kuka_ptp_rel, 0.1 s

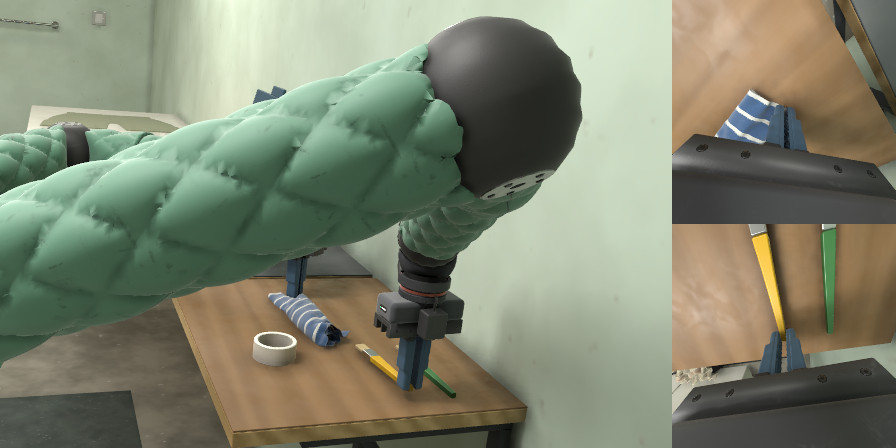R joints 121 26 -125 104 -66 64 155, 752 -33 29, 0 0 -100, 100 -2 0, 9. L joints 93 60 -89 108 91 -93 -12, 742 369 14, -1 0 -100, 87 50 -1, 3. Torso joints 487. Camera 216 -846 476, 43 87 -24, 90 -41 11

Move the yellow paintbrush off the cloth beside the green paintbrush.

R: PTP_REL {A1 -0.18, A2 -0.40, A3 -0.16, A4 -0.86, A5 -0.02, A6 0.37, A7 -0.08}
R: GRIP(8.7)
L: GRIP(6.5)
